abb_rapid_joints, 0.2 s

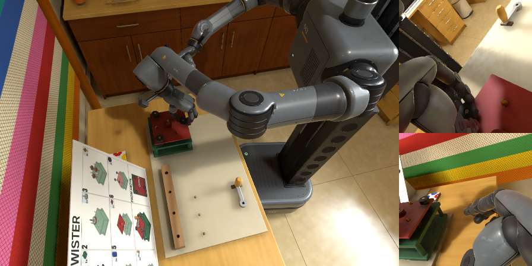R joints 21 71 -41 105 -65 23 -168, 526 -115 116, -9 80 -60, 100 9 -3, 96, tips 17 -13 122, 29 106 123, 6 107 125, -18 107 121. L joints 87 36 -84 76 122 -106 -135, 529 90 116, 0 -1 -100, 98 -22 0, 18, tips 16 -28 123, 25 -64 125, 6 -62 125, -14 -43 56. Torso joints 623. Base. Camera 508 615 827, -4 -55 -84, -100 4 2
T_ROB_R: MoveAbsJ [20.9,71.5,-41.4,104.7,-64.5,23.4,-167.6], vmax, fine, tool0;
T_ROB_R: g_MoveTo 96.0;
T_ROB_R: Set_thumb [16.9,-12.6,122.0];
T_ROB_R: Set_index [29.1,106.0,123.5];
T_ROB_R: Set_middle [5.6,106.9,124.6];
T_ROB_R: Set_ring [-18.0,106.8,121.1];
T_ROB_L: MoveAbsJ [87.2,36.0,-83.9,76.1,121.6,-106.2,-134.9], vmax, fine, tool0;
T_ROB_L: g_MoveTo 18.3;
T_ROB_L: Set_thumb [15.9,-28.2,123.3];
T_ROB_L: Set_index [25.1,-64.3,125.0];
T_ROB_L: Set_middle [5.6,-61.8,124.6];
T_ROB_L: Set_ring [-13.6,-42.7,56.2];
Set_torso [623.0];
Set_base [0.0,0.0,0.0];

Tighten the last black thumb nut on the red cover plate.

T_ROB_R: MoveAbsJ [21.1,71.7,-41.4,104.8,-64.5,23.4,-167.2], vmax, fine, tool0;
T_ROB_R: Set_thumb [16.8,-12.6,122.0];
T_ROB_L: MoveAbsJ [88.9,34.3,-86.2,77.2,118.5,-108.8,-143.5], vmax, fine, tool0;
T_ROB_L: g_MoveTo 3.6;
T_ROB_L: Set_thumb [16.1,-42.0,119.5];
T_ROB_L: Set_index [24.1,-54.3,122.1];
T_ROB_L: Set_middle [5.6,-55.8,122.3];
T_ROB_L: Set_ring [-13.4,-42.3,56.4];
Set_torso [620.8];
